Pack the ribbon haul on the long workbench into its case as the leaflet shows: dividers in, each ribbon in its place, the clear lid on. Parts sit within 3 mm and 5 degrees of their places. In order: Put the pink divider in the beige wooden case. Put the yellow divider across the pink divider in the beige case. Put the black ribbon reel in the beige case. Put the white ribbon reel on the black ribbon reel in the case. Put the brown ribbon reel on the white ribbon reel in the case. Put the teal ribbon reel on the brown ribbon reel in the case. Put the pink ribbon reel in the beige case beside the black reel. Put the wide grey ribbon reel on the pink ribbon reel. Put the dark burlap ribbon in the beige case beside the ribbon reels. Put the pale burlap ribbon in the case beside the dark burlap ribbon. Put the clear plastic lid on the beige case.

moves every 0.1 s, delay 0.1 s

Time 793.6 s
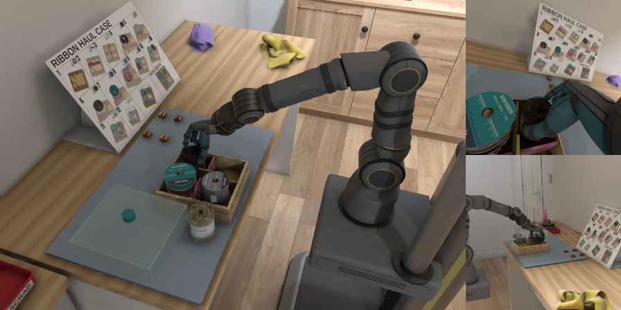C543 R473666434468591475440500580036t513506605i512572605m505537558e581600423

Rm500500497
hold
R500499500
R500497501m500501498
hold
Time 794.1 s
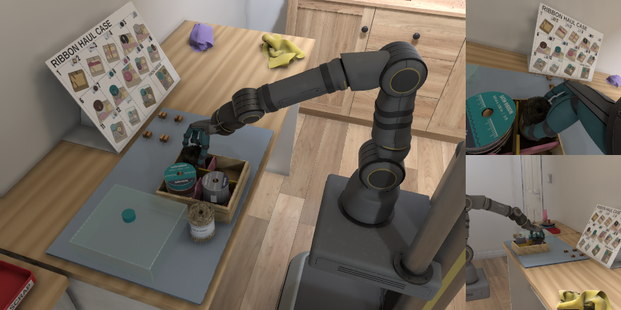C543 R473666434468591475440500580036t513506605i514572606m505537555e581600423

R499498503
hold
R499501503t501513499i500488499
R500502502t500504500i500496500
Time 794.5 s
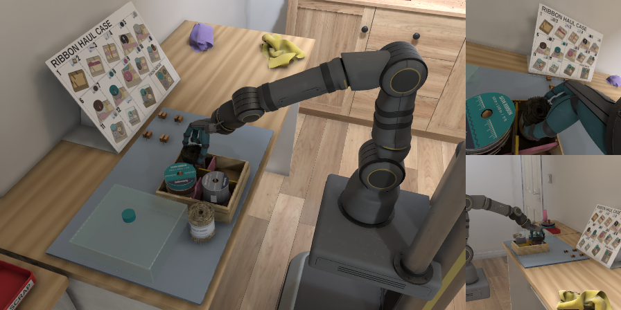C543 R473665434468591475440500580037t513506605i514572606m505538553e581600423

R500502501t500499500i500501500
Rt500499500
R500501500501500500500t500498500i500501500
Rt500498500i500502500
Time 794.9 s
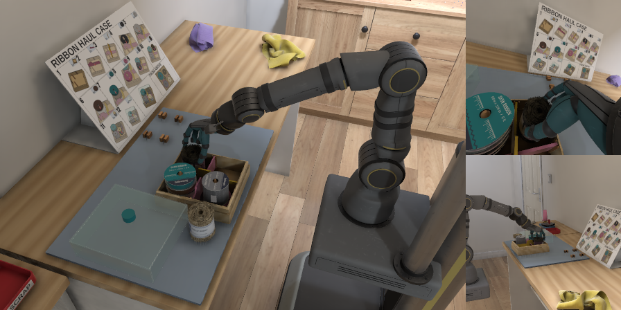C543 R473666434468591475440500580039t513504605i513574606m505538553e581600423

Rt500494500i500506500m500500502
Rt500493500i500509500m500499505
Rt500494500m500499506
Rm500499506
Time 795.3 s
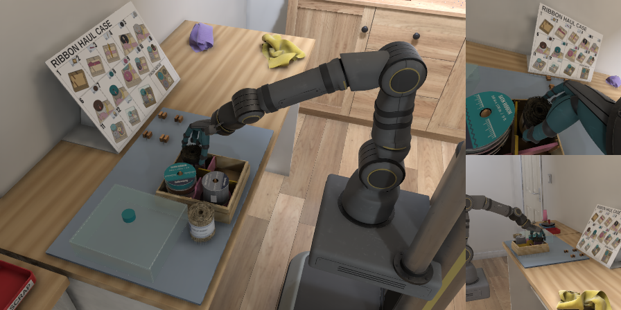C543 R473666434468592476440500580048t512498605i513581606m505537555e581600423

Rm500500504
R500497501
R500487500
R501476496t500498500i499502500m500500501
